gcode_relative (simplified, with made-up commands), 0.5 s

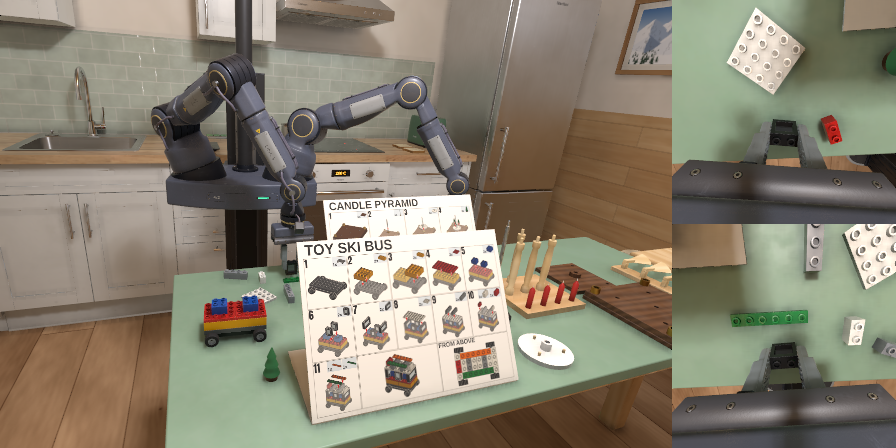R 339 139 792, 0 0 -100, 20 -98 0, 31. L 253 657 791, 0 0 -100, 1 -100 0, 31. Base. Camera 1372 47 1298, -92 19 -34, 18 98 6

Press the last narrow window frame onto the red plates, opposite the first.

T1 G91 G1 X0.6 Y0.0 Z20.9 A0.0 B0.0 C0.0 S1.1
T2 G91 G1 X1.2 Y-0.1 Z20.7 A0.0 B0.0 C0.0 S0.4
